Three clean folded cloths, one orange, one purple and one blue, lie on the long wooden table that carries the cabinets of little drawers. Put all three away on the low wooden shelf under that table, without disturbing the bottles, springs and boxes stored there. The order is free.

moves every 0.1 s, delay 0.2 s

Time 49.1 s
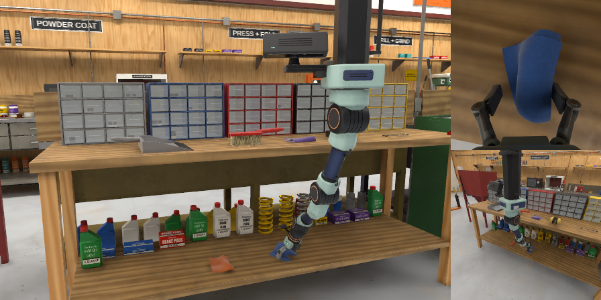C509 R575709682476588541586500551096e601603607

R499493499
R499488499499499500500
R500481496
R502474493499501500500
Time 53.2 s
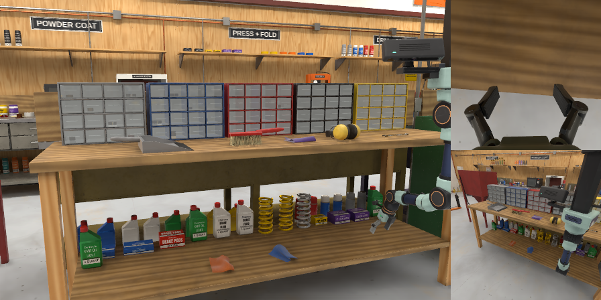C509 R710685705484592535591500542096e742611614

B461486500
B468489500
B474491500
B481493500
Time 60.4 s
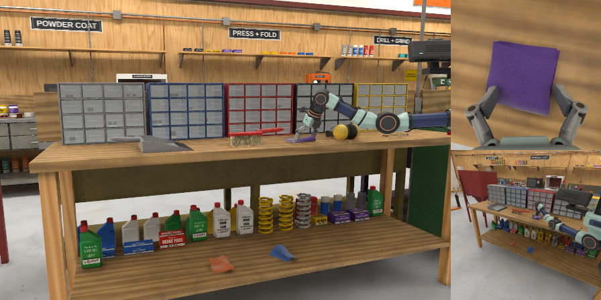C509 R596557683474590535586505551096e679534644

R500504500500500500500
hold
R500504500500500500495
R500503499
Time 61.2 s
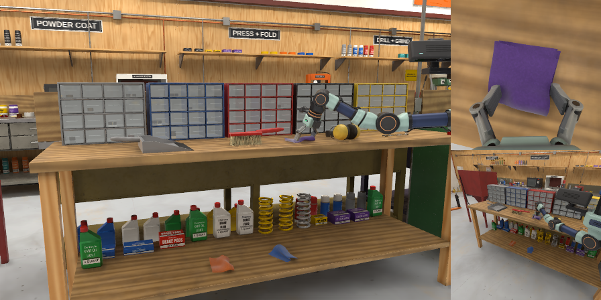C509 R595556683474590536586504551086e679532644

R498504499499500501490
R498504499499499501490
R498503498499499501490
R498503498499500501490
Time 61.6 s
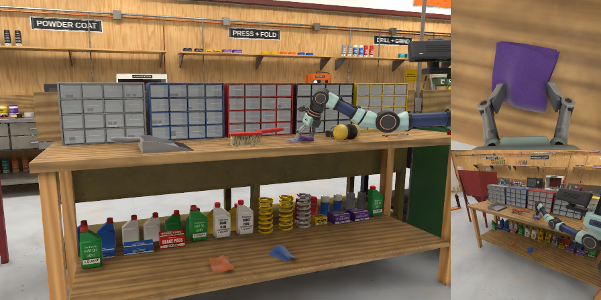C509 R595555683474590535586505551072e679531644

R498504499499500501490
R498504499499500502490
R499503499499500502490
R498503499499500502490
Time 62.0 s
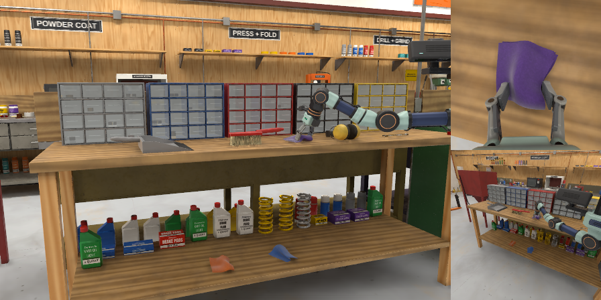C509 R594554682472590534586507551057e679531644

R496503498498500503490
R497503498498500502490
R498503498499500501490
R497503498499499501490
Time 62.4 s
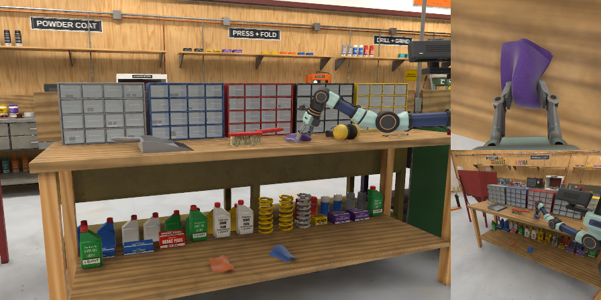C509 R594554682470589533586510550041e679531644

R497503498499499501490
R498504499499500501490
R499504499500500501490
R500504499500500500490
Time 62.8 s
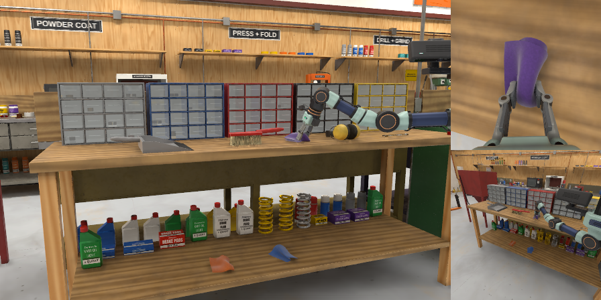C509 R593554682469589533586511551029e679531644

R500504499500500500490
R500504499499500500490
hold
hold
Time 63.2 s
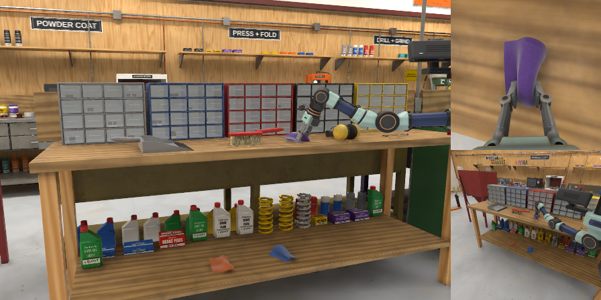C509 R593554682469589533586511551027e679532644

R497487498500499502500
R494467497501499505500
R490447494502499508490
R489440490503498508491
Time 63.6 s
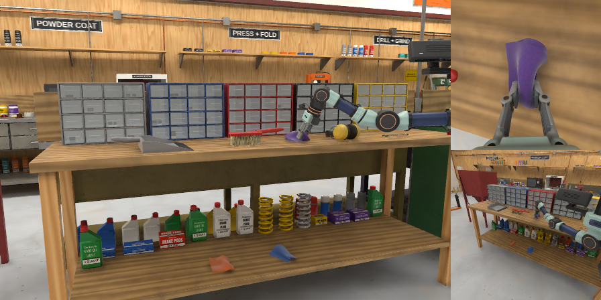C509 R592547681465588533584514552019e679529644

R490441475503495507492
R491452459503491504494
R491471444504487500495
R491490435504485496495
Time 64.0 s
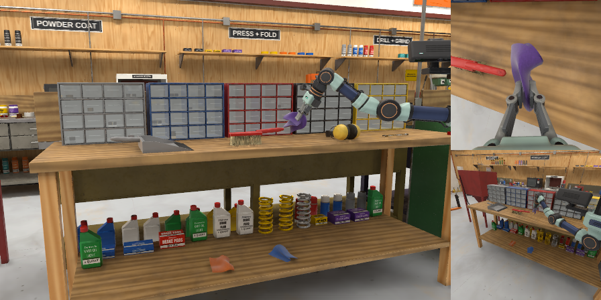C509 R587524671455582534579520559009e677516639

R493503430504484494495
R496508432504484493500
R498517433504485493500
R500526438503487493500
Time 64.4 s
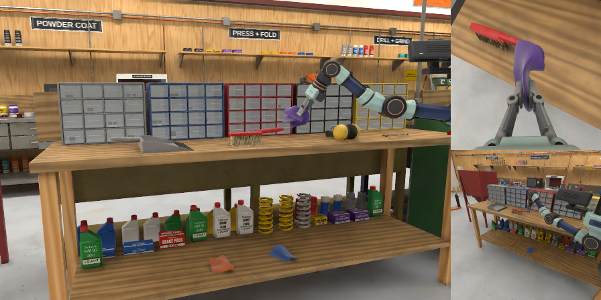C509 R584523643454584529565510576008e676515624

R502538445502490494500
R504548453501493495500
R506556465500497496500
R509561475499501496500
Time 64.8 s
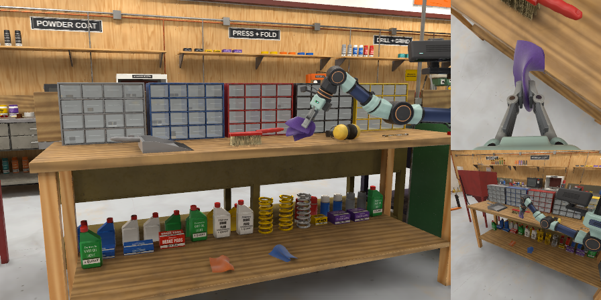C509 R585538619457587525553502585008e676525612

R513567484498504496500
R517569492498507497500
R520568499498510497500
R523566504497513497500
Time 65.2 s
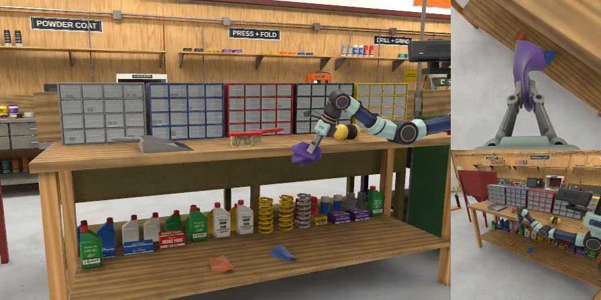C509 R590565611463589525558501582008e680546608

R527565509497515497500
R530562514498517498500
R532560518499519498500
R534557519499520498500
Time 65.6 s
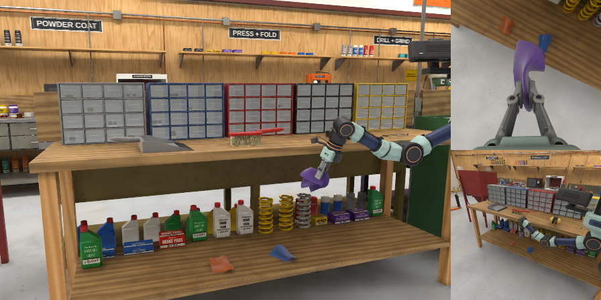C509 R601593615472592529574502567008e688567609

R536553519499521498500
R536547518500520498500
R530537515501517499500
R522526511501512499500
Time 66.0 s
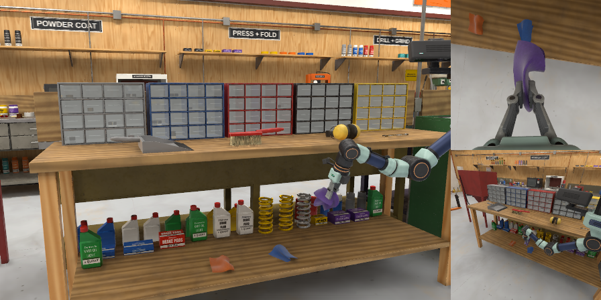C509 R618617623485592535592500540008e699582613

R511513505500506499500
R503504501
hold
hold
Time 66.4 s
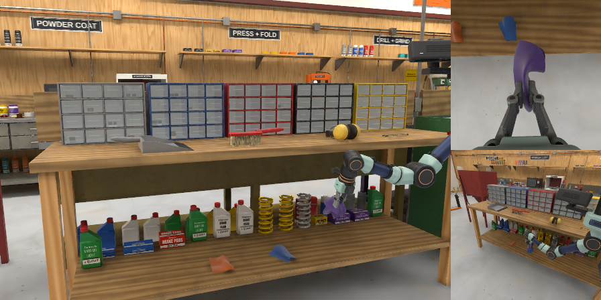C509 R622622625488592536594499533008e703586614

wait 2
R505510512
R510521526500499501500
R516531539501498501500
R519534544
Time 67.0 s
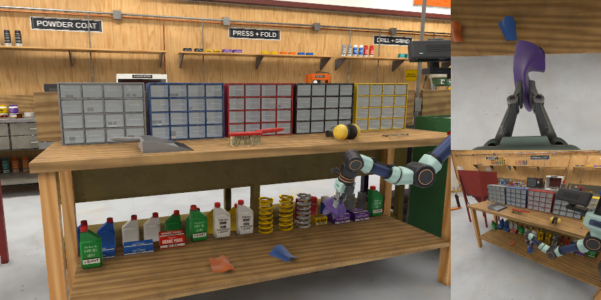C509 R623625628488592536594500533008e706589616

R524536546501498500500
R529536548501497500500
R533535548501497501500
R534534547501497501500
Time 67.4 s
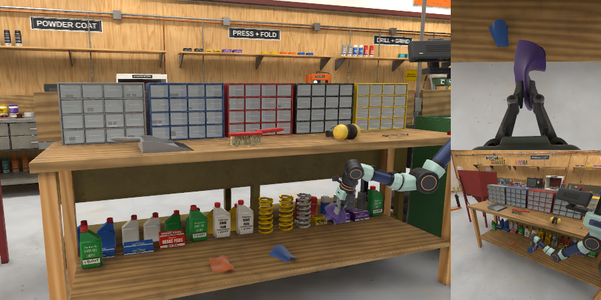C509 R634641649486592536593500537008e718598624

R535532545501497500500
R537531545501497500500
R540531545500496500500
R542531544500496500500
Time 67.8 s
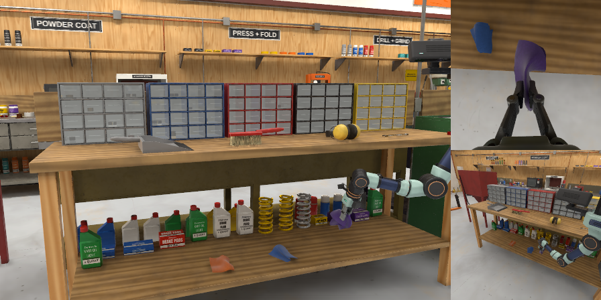C509 R647653667484592536591500541008e732605630

R543530545501497500500
R543529545501497500500
R542527544501496500500
R543526545501496501500
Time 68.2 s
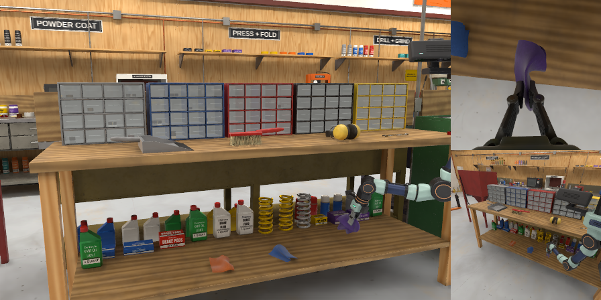C509 R664666686482592535589500546008e744608632

R543525544501497501500
R544525542502498501500
R546525541503499501500
R547525539503499501500
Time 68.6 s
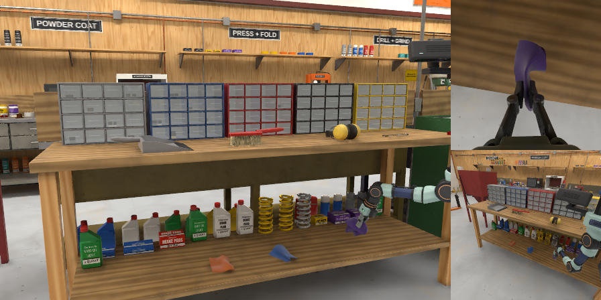C509 R684679706478592534586502551008e751609635

R542526531503500500500
R535528524503500500500
R526532516
R521537512
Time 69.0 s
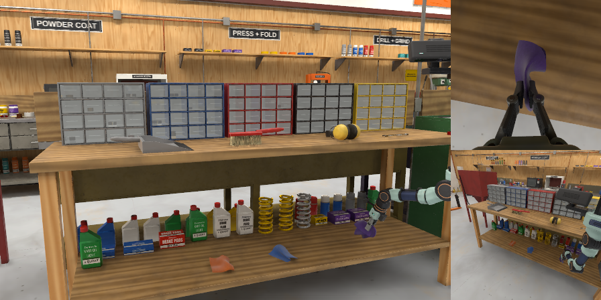C509 R701689719477590536586501551008e754609639

R514533508501501500500
R509527504
R504518500
R502512499
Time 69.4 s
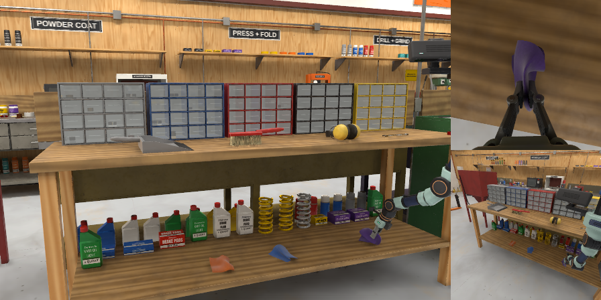C509 R709703724477590538586501551008e751606647

hold
hold
R500502499
hold
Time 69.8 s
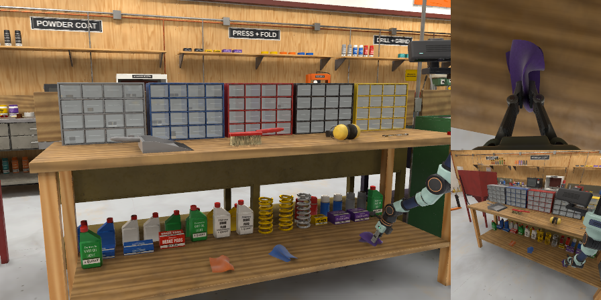C509 R709707724477589538586501551008e750606649

hold
R499503499499499499515
R498504499499499499539
R497505500
R498503500500500500540
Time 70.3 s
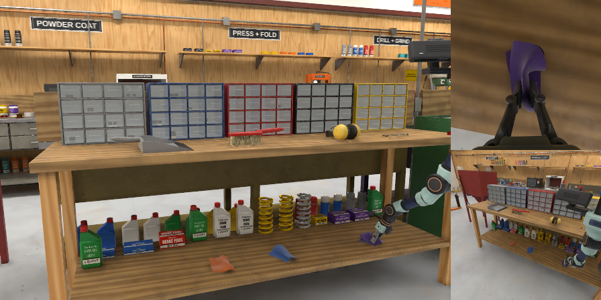C509 R709708723477590538586500551020e749605651

R500504500500500500540
R501505499500500500540
R500504500500500500539
R500504499
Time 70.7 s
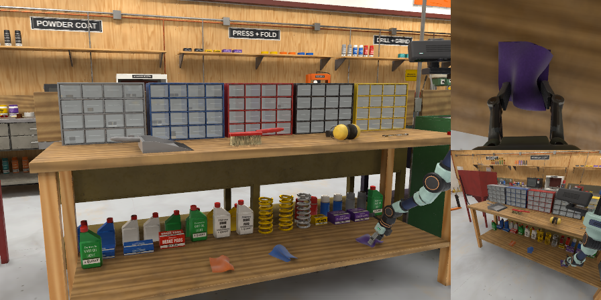C509 R709709723477590538586500551071e748604653

R500502499
R499498500
R499492500
R500486499
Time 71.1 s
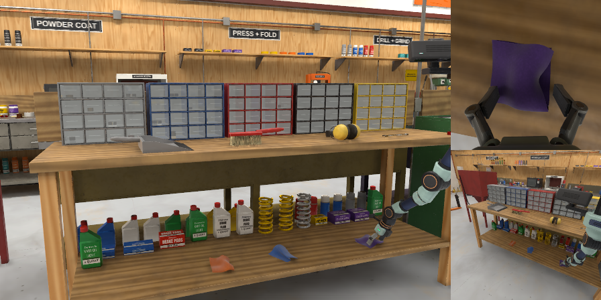C509 R708710723477590538586500551096e747603654

R501479493
R502472485499500500500
R505470470498502499500
R509470457498503499500
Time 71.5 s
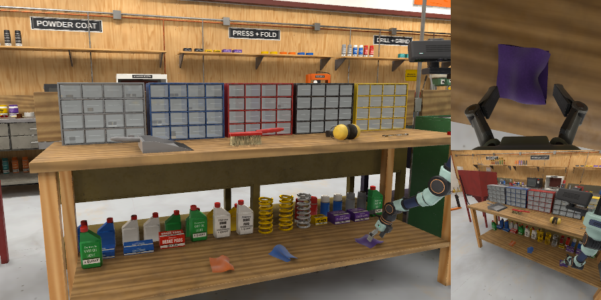C509 R709701720477590537586500551096e753608642

R514468450498503499500
R518464449498504499500
R518466455498504499500
R517469462499504499500
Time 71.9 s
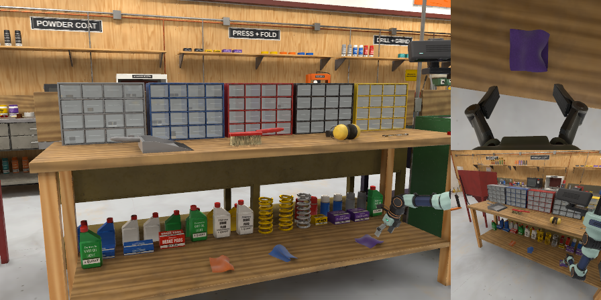C509 R714687701481591536588500547096e766611619

R514474471499504499500
R510482481
R504491492499501500500
R501497498
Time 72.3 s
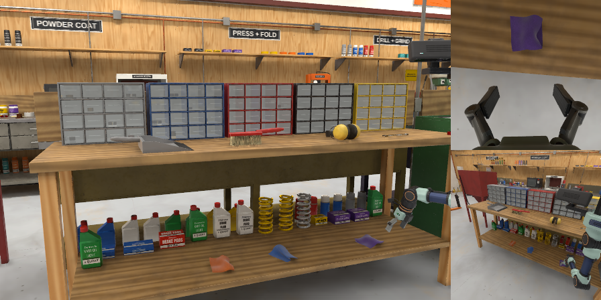C509 R720676688484592535590500543096e775609607

hold
hold
hold
hold
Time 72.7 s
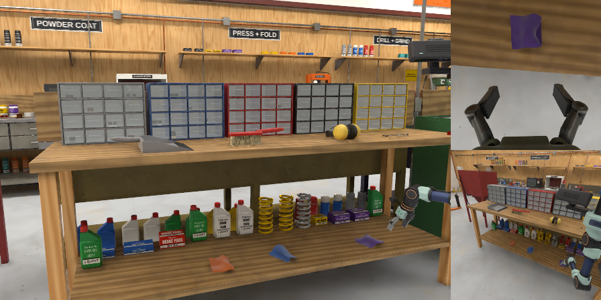C509 R721675687484592535591500542096e776609607

hold
hold
hold
hold
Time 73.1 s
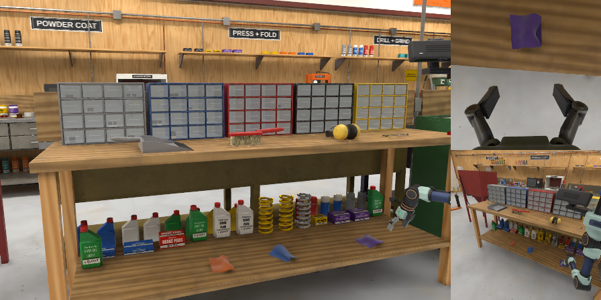C509 R721675687484592535591500542096e776609607

hold
hold
hold
hold
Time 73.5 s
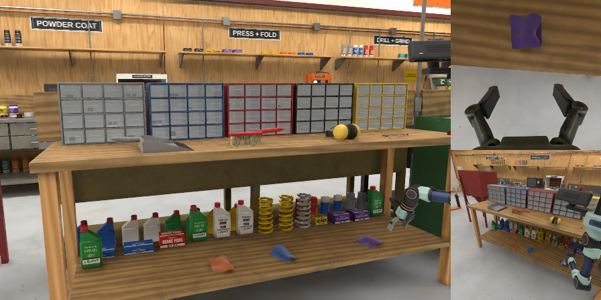C509 R721675687484592535591500542096e776609607

done
